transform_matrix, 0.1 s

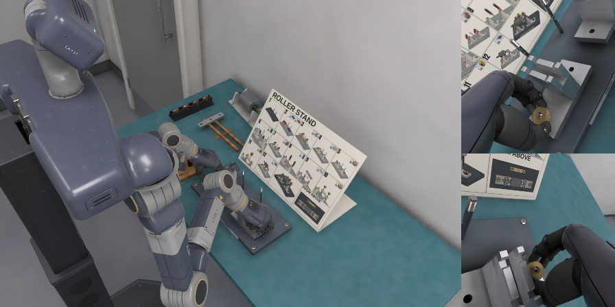R 399 -202 56, 0 0 -100, 69 -72 0, 18, tips 14 32 123, 24 65 125, 6 65 125, -10 42 57, -22 41 51. L 397 52 52, 1 0 -100, -85 52 -1, 18, tips 17 -33 123, 24 -66 125, 5 -66 125, -10 -42 56, -22 -42 51. Base. Camera -109 -733 1130, 42 56 -71, 79 -61 0
right matrix: 0.725 0.689 -0.003 0.399 0.689 -0.725 0.003 -0.202 0.000 -0.004 -1.000 0.056; gripper: 0.018; thumb: 0.014 0.032 0.123; index: 0.024 0.065 0.125; middle: 0.006 0.065 0.125; ring: -0.010 0.042 0.057; little: -0.022 0.041 0.051
left matrix: -0.524 -0.852 0.006 0.397 -0.852 0.524 -0.002 0.052 -0.002 -0.006 -1.000 0.052; gripper: 0.018; thumb: 0.017 -0.033 0.123; index: 0.024 -0.066 0.125; middle: 0.005 -0.066 0.125; ring: -0.010 -0.042 0.056; little: -0.022 -0.042 0.051
base: 0.000 0.000 0.000

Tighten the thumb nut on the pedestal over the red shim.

right matrix: 0.761 0.648 -0.005 0.397 0.648 -0.761 0.002 -0.200 -0.003 -0.005 -1.000 0.057; gripper: 0.003; thumb: 0.018 0.058 0.112; index: 0.021 0.047 0.119; middle: 0.006 0.050 0.119; ring: -0.011 0.042 0.056; little: -0.022 0.042 0.051
left matrix: -0.575 -0.818 0.004 0.396 -0.818 0.575 -0.001 0.053 -0.001 -0.004 -1.000 0.053; gripper: 0.003; thumb: 0.017 -0.062 0.111; index: 0.021 -0.047 0.118; middle: 0.006 -0.048 0.117; ring: -0.011 -0.043 0.055; little: -0.021 -0.041 0.051
